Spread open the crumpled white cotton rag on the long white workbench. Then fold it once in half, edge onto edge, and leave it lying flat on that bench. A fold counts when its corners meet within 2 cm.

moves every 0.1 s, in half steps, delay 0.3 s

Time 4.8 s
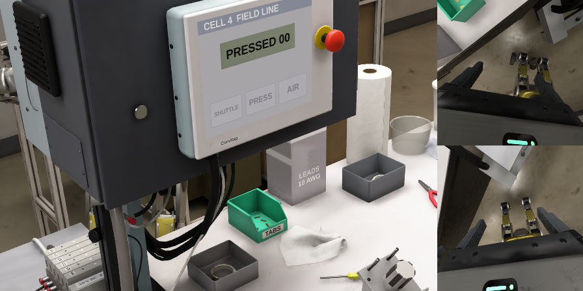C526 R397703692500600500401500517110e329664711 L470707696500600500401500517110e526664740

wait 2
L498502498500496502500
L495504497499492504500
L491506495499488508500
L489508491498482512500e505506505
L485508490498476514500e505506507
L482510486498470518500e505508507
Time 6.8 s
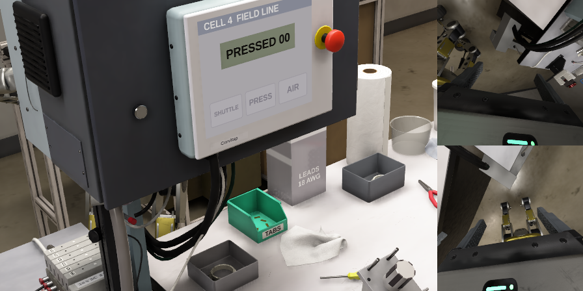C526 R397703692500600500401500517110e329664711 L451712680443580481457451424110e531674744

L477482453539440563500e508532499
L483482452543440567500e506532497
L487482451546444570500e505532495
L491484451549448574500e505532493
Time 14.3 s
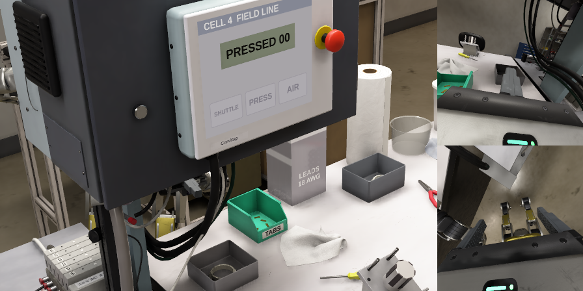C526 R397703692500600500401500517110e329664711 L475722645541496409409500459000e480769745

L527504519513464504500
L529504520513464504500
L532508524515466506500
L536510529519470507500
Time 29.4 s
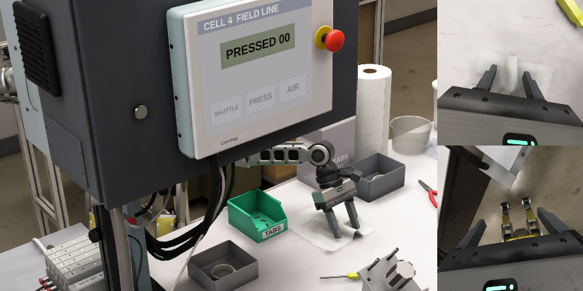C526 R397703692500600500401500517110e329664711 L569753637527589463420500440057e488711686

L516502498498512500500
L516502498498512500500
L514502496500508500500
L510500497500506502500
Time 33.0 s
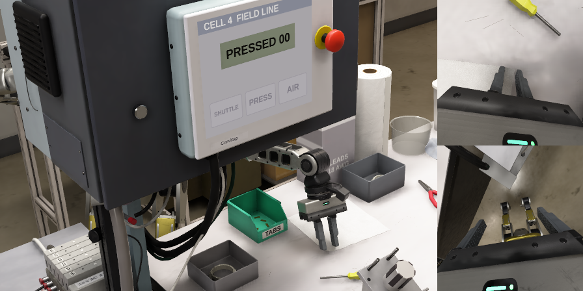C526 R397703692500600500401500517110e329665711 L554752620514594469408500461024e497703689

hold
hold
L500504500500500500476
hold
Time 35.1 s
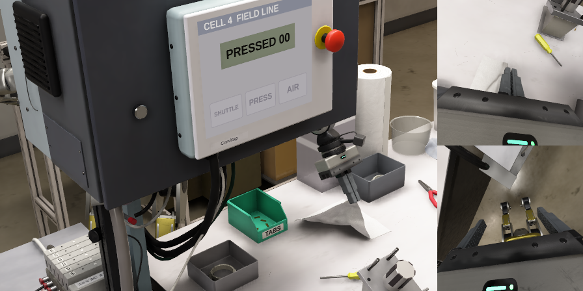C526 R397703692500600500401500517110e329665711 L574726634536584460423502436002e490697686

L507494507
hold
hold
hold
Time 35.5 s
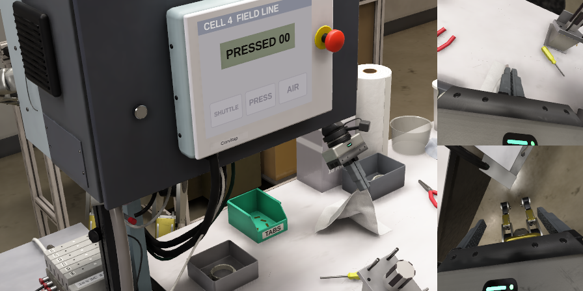C526 R397703692500600500401500517110e329665711 L579721638542581459428502430002e491696686

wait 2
L506508499500496498500
L516518500497494496500
L527532502495490495500
L535542505495486493500
L539546505495484491500
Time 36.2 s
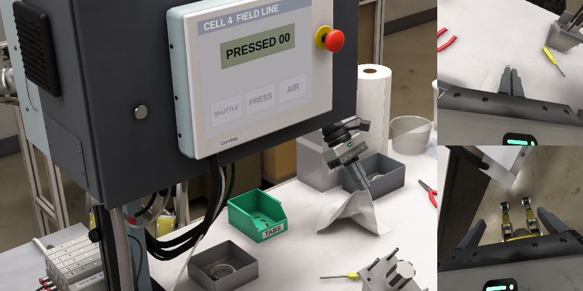C526 R397703692500600500401500517110e329665711 L580721639543581460429503429002e491696686

L541546504495484491500
L535548503495488493500
L529546502495490495500
L520546501497492496500
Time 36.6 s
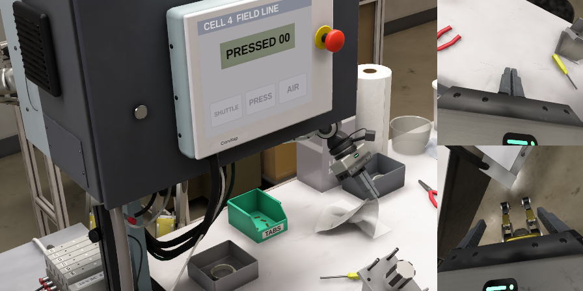C526 R397703692500600500401500517110e329665711 L587730639551577461436504423002e494702687

L514544502499496496500
L508542501
L506540499
L504530499
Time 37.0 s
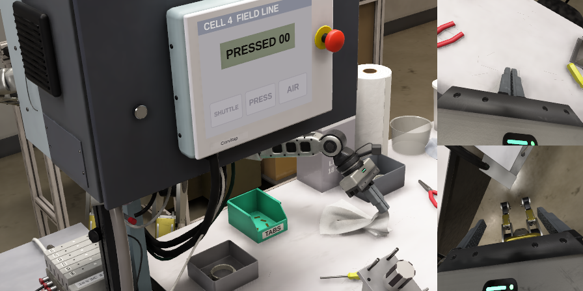C526 R397703692500600500401500517110e329665711 L594740640557573463443504418002e497709690

L502520502
L500510500
hold
hold
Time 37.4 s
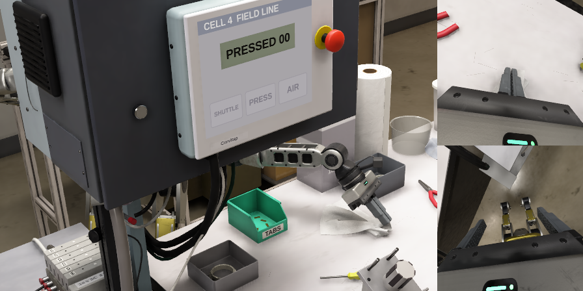C526 R397703692500600500401500517110e329665711 L595748640558573464443505418002e498713691

hold
L500496500e499488496
L498488498500502502500e498486498
L492474497500504502500e495486495
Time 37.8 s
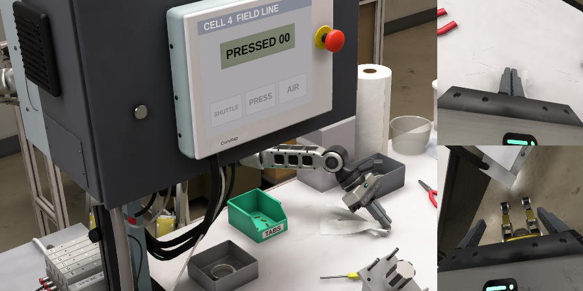C526 R397703692500600500401500517110e329665711 L595750640558573464443504418002e498714691

L488454498500508502500e493478491
L479438493501514504500e488466489
L472430488503516506500e491458491
L465432483503518506500e489458491
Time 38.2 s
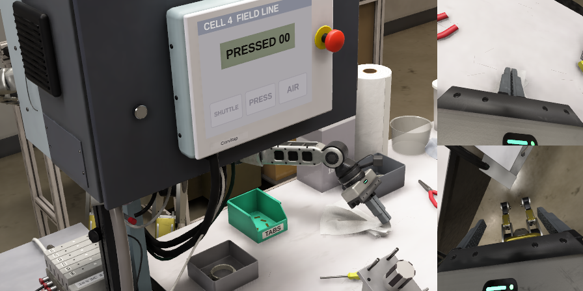C526 R397703692500600500401500517110e329665711 L594746640557573462441504419002e498711691

L454446474503524508500e489458491
L445466467505528509500
L443492463507530509500
L442514461507530507500
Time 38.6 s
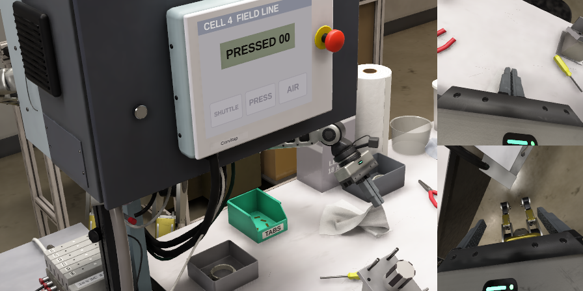C526 R397703692500600500401500517110e329665711 L587731636548576457431503428002e496703688

L448526463505526507500
L457532468505520505500
L462534471505516505500
L464534473505516505500
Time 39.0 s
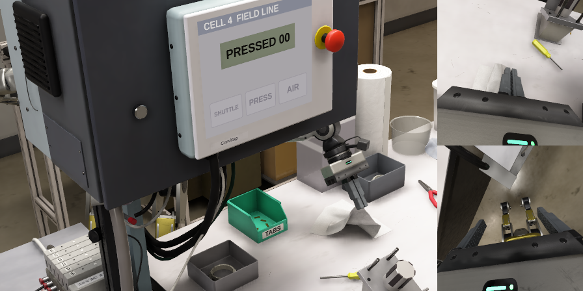C526 R397703692500600500401500517110e329665711 L575730629533581451417501445002e493699687

L473526479503512504500
L482516486500508502500
L491508493
hold
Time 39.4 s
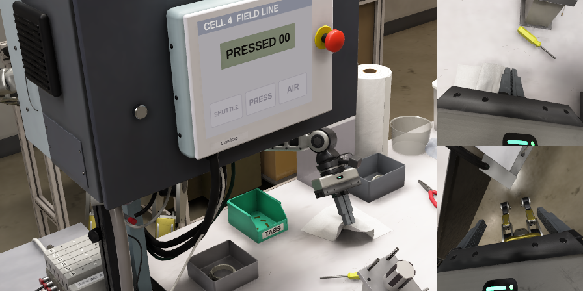C526 R397703692500600500401500517110e329665711 L567738622524584451410500456002e492701687

hold
L500500500
hold
L498502498
L493510495502500500500
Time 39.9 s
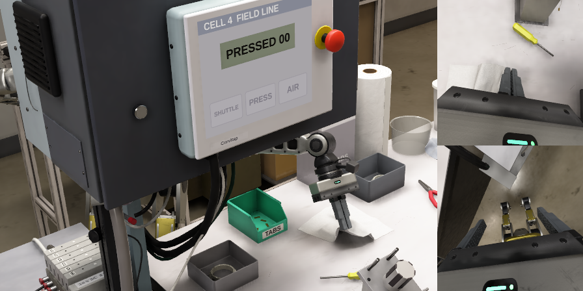C526 R397703692500600500401500517110e329665711 L565739621523584450409499458002e492702686

L486520490504500501500
L477534483506500501500
L473542479506500501500
L475542481508502503500
L482534486509504505500
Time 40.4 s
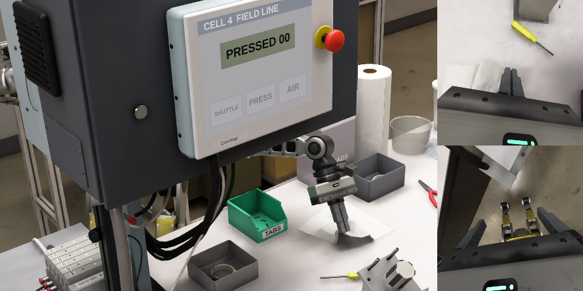C526 R397703692500600500401500517110e329665711 L563741620522585452409500458002e491703686

L489524493509504505500
L494516497
L498506498
hold
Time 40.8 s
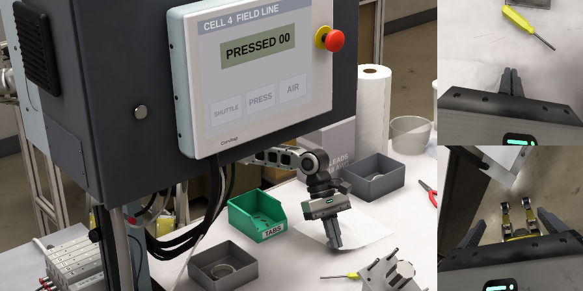C526 R397703692500600500401500517110e329665711 L558750616520588457409500459002e493706687

hold
hold
hold
L503490504500498500500
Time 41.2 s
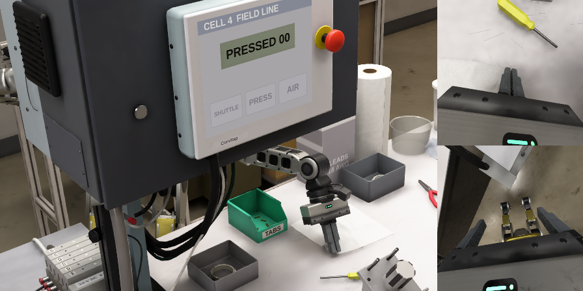C526 R397703692500600500401500517110e329665711 L557752616519589458409500460002e495706688

L507480507
L516464512496496499500
L523452517494492497500
L525446521494490497500
L532448524493488495500e487480496
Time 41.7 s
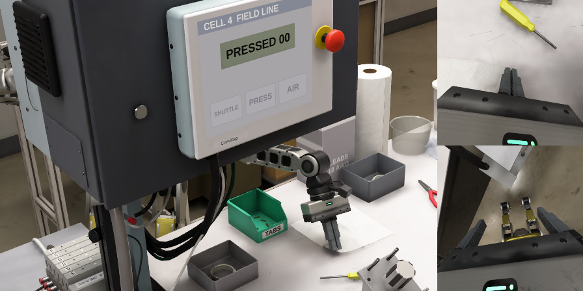C526 R397703692500600500401500517110e329665711 L558750616519589458409500459002e494705688

L538450527493486493500e491476495
L540452529491486493500e497484496
L546458528491484493500e506490503
L546466528493482491500
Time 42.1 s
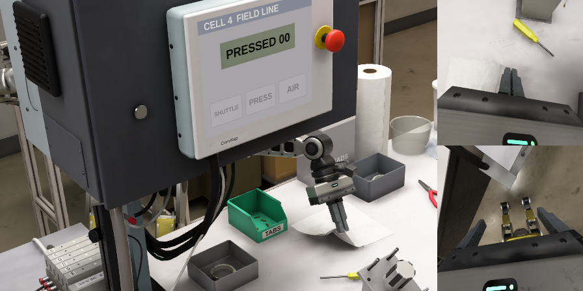C526 R397703692500600500401500517110e329665711 L564739621525586455412501452002e492701686

L537476521495486493500
L524486513497490496500
L513494506
L505498503500498498500
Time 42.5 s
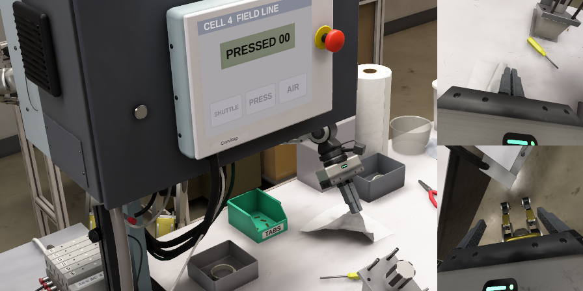C526 R397703692500600500401500517110e329665711 L574729627535581454419502442002e492698687

hold
hold
hold
hold
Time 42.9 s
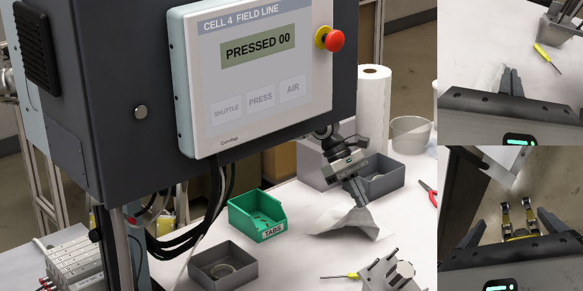C526 R397703692500600500401500517110e329665711 L577728629539580455421503438002e493698687

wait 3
L491508493500504502500
L480518487503508504500
L467530478505512503500
L458540471505516505500
L453546468505518507500
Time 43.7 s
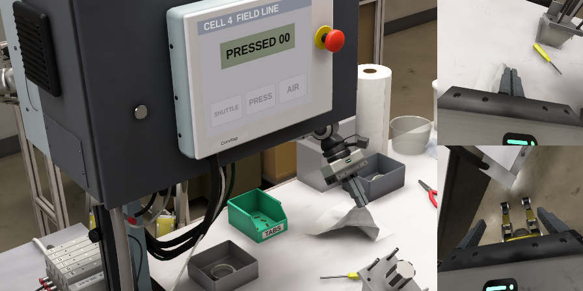C526 R397703692500600500401500517110e329665711 L576728628538580454421503439002e493698687

L458548471505518507500
L460548475507514507500
L463548477507512505500
L469546482507510505500
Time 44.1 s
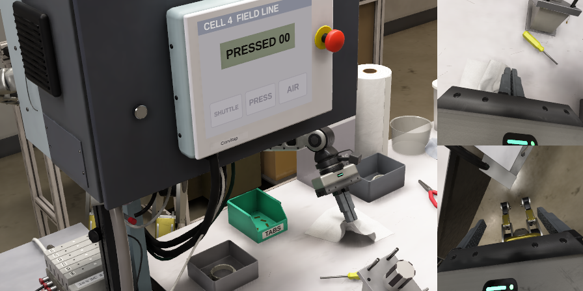C526 R397703692500600500401500517110e329665711 L568736623530583453414502448002e491701686

L476540485505508505500
L485530492505506503500
L491518495
L498508498
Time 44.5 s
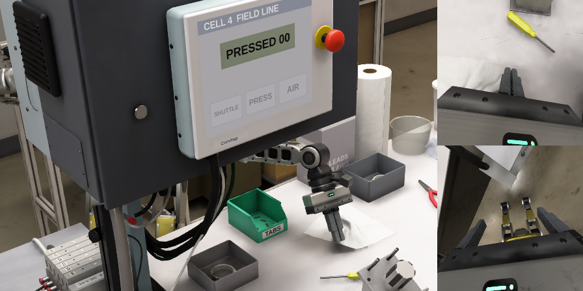C526 R397703692500600500401500517110e329665711 L560747618522587455410500457002e491705686

hold
hold
hold
L506492503500498500500
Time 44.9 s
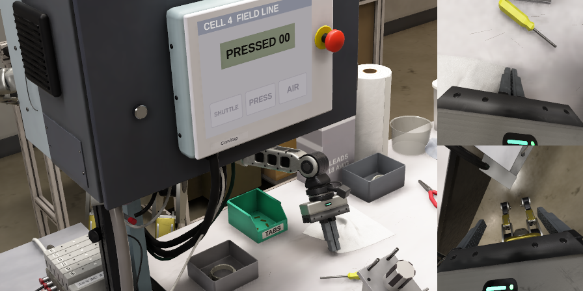C526 R397703692500600500401500517110e329665711 L557751616519588456409500459002e492707687

L515482508498496498500
L528468514495492497500
L537456517493490495500
L545450520493488493500e504474501
L545452522491486493500e506476499
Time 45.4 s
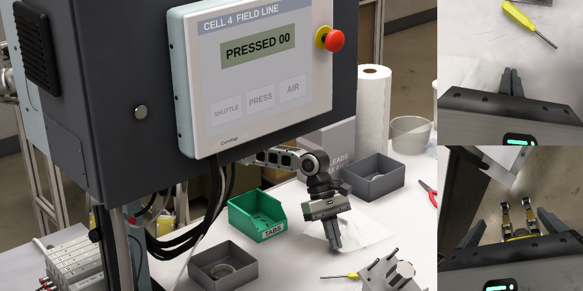C526 R397703692500600500401500517110e329665711 L559750617520588456409500458002e492706687

L548458524491484493500
L548466524493484493500
L537476519493488495500
L522484513495492497500
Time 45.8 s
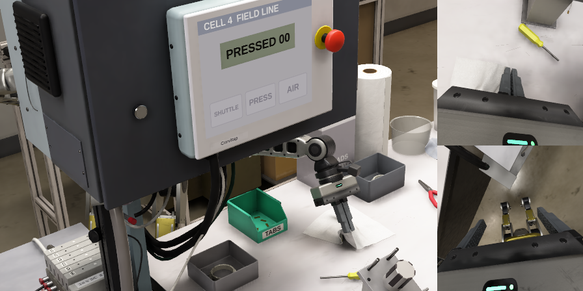C526 R397703692500600500401500517110e329665711 L568740621528584453414501450002e493702687

L511492505
hold
hold
hold
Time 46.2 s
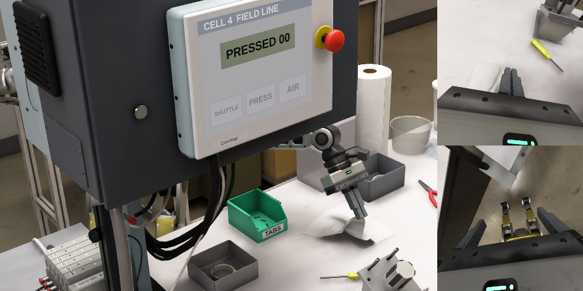C526 R397703692500600500401500517110e329665711 L576734626535581452419502442002e495700688

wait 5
L493504493498502500500
L484510484498504500500
L470518474500508500500
L463526467498510500500
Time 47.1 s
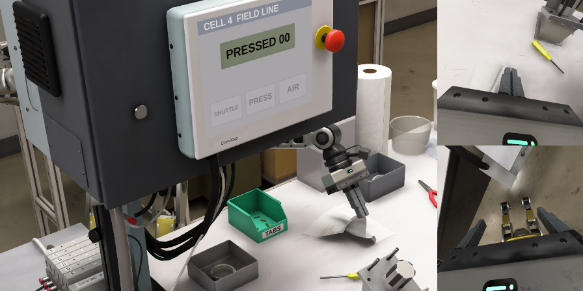C526 R397703692500600500401500517110e329665711 L576734626536580453419502442002e495700688

L461532465498510500500
L463536467498508500500
L467538468500508500500
L470538472500508502500
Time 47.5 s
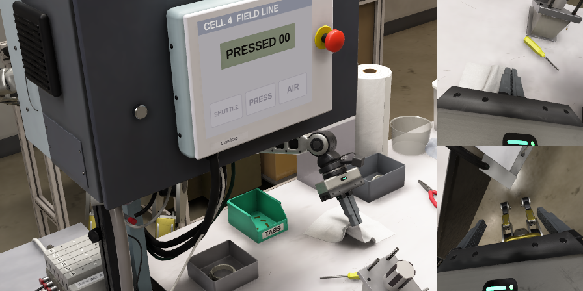C526 R397703692500600500401500517110e329665711 L571737620533580450416501446002e492702687

L477536479503508504500
L484532484505510503500
L488524489505508503500
L493516495502506502500
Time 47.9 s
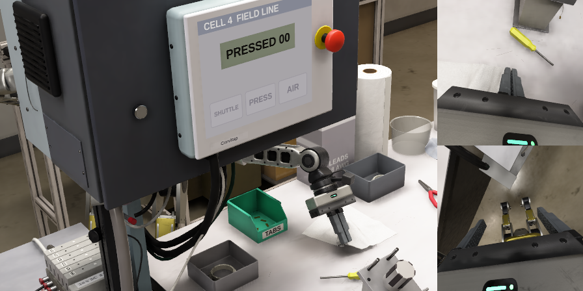C526 R397703692500600500401500517110e329665711 L563745614529580448413500451002e490706686

L498508498
hold
hold
hold
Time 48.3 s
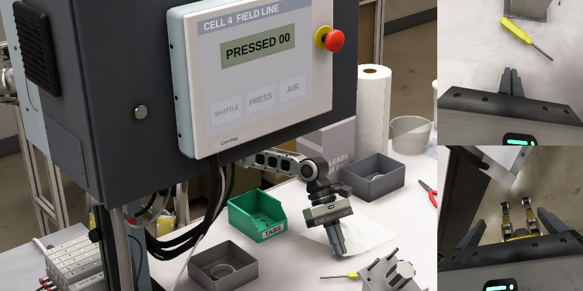C526 R397703692500600500401500517110e329665711 L560751611525582448410500456002e493708687

L498496500502500500540
L498488502502500502540
L497470508502500502540
L494452517502498502540
L490438530506496503531
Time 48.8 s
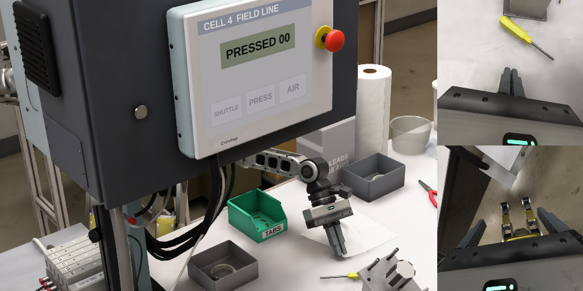C526 R397703692500600500401500517110e329665711 L560751611525582449410500457017e493707687

L488434546511494505500e466464485
L487444568513492506500
L482460587517490508500
L481470597519492507500
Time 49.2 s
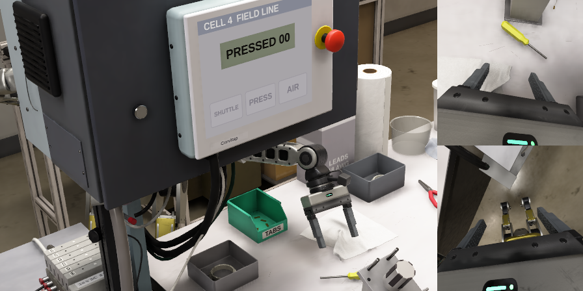C526 R397703692500600500401500517110e329665711 L559742615524584451411500455085e489704685

L482472601519492507500
L482474601521492509500
L483476597519492509500e483490496
L486482577515494506500e490488499
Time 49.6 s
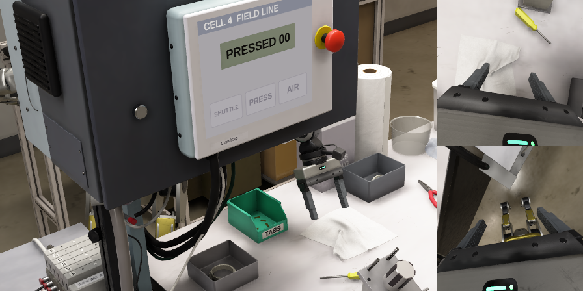C526 R397703692500600500401500517110e329665711 L556731632523590462413501450085e480700682

L491488550511496505500
L495496525
L499498510504498501500
hold
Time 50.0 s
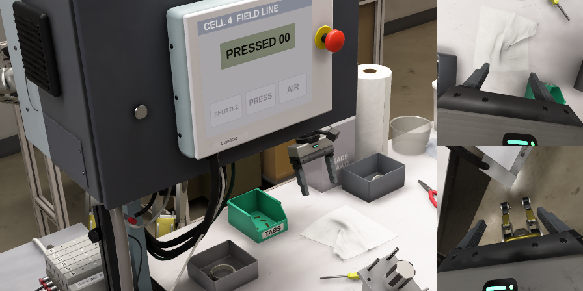C526 R397703692500600500401500517110e329665711 L552726652519595475416503446085e475698681

hold
Re498492498 L504516497502494502514
L507532493503488506500
L511554488505480509500
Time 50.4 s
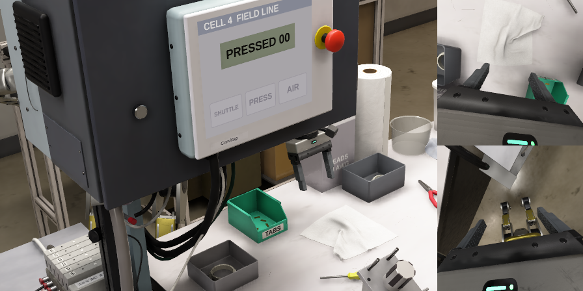C526 R397703692500600500401500517110e329665711 L551725655518596478417503445085e475698681

L512572486508474511500
L512580486505474509500
L511580488505480507500
L507568491503490504500
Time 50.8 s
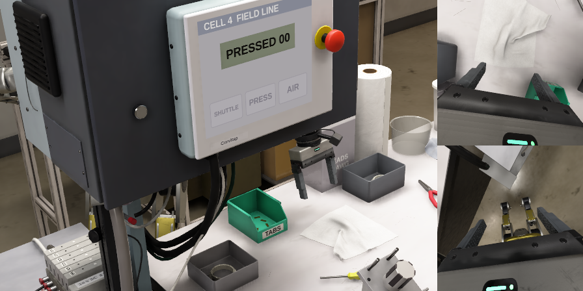C526 R397703692500600500401500517110e329664711 L553732654516597482422502438099e477699682

L505552495
L502532498
L500518498
L500508498
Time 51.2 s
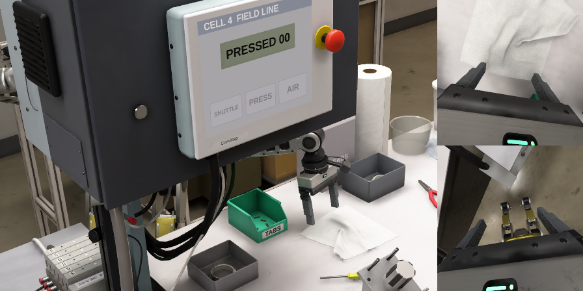C526 R397703692500600500401500517110e329664711 L555749652513599489432500427099e481707683

hold
hold
L499504508500504500505
L495504521500510500500
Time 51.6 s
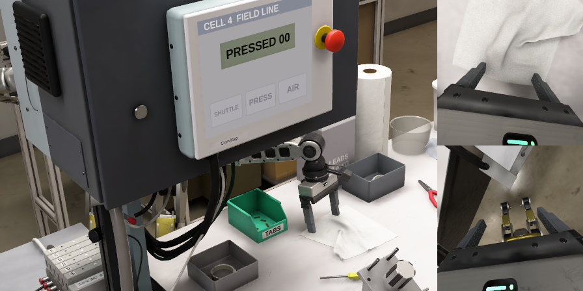C526 R397703692500600500401500517110e329664711 L555753651513598488432500427099e481709683

L489504538502518502500e481504496
L484504549502524502500e477504495
L479504551502528502500
L471504552502528502500
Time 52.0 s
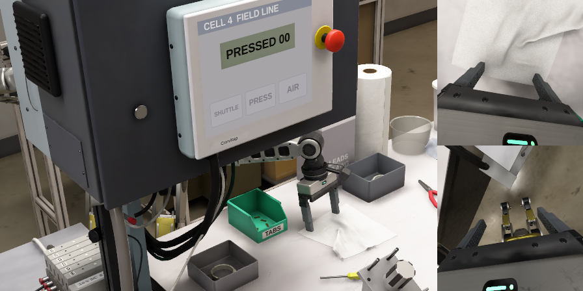C526 R397703692500600500401500517110e329664711 L555753654513598487428500430103e480710683

L467504551505526503500
L466504547505522503500
L473504536504516501500
L481502525502510502500
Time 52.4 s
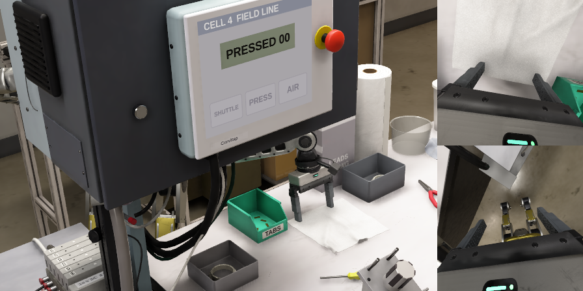C526 R397703692500600500401500517110e329664711 L550753665509599486416500446103e475711682

L490490514502504502500
L496474503
L497446490500498498500
L496424482497494496500e486436490
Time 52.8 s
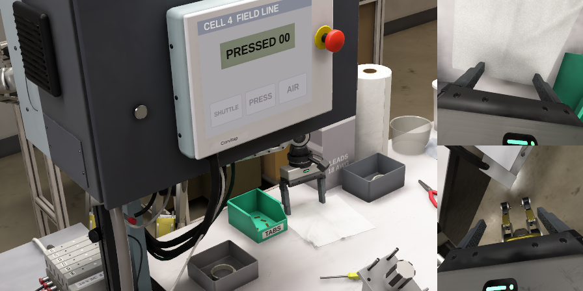C526 R397703692500600500401500517110e329664711 L545753672507599487411500454104e471713682

L493412475493490493500e483430490
L492414471490486489500e481448495
L494434475493488491500
L495456480495492495500
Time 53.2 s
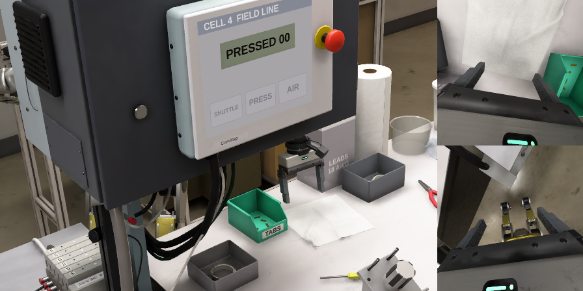C526 R397703692500600500401500517110e329664711 L544740669509599486412501452104e470706681

L499478492
hold
hold
hold
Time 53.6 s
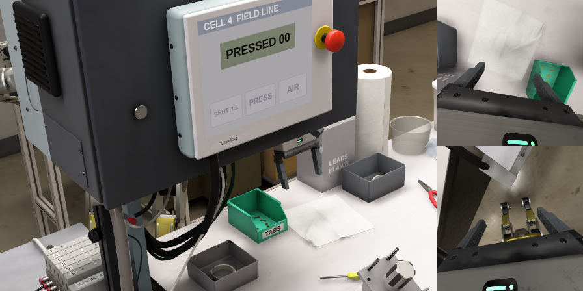C526 R397703692500600500401500517110e329664711 L543727665516597482417504445104e466698680

L498504500500494502460
L496506501501486504460
L494510501501476506460
L492514501501470510461
L490516501502466512500
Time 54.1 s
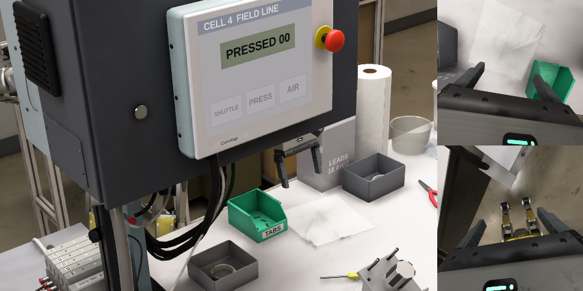C526 R397703692500600500401500517110e329664711 L543727665516597482418503443092e466698680

L490514503502464512500
L490514501502464512500
L490514501502464512500
L490516503504464512500e500492498
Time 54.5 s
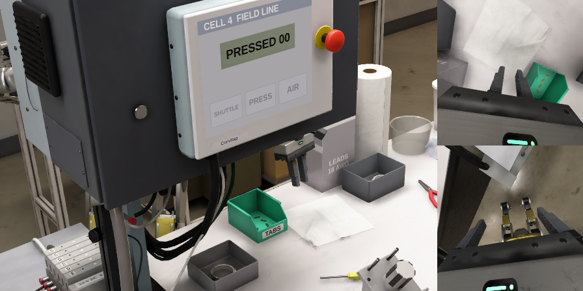C526 R397703692500600500401500517110e329664711 L541730665513598486431499427024e466698680

Re500498500 L490516503503466510500e496476501
L490514499501466510500e496478501
L488512500502464512500
L490512501502464512500
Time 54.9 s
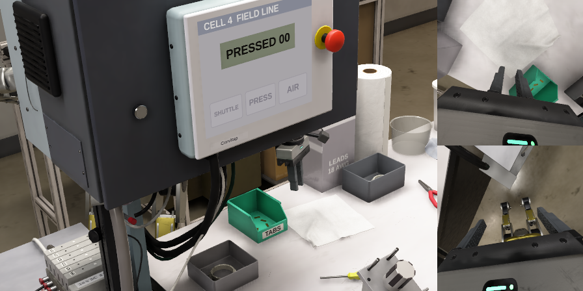C526 R397703692500600500401500517110e329664711 L539733666507599491454495411024e466698680

L490514501502466512500
L490516501502466512500
L490516501502464512500
L490514501502464512500e502480502
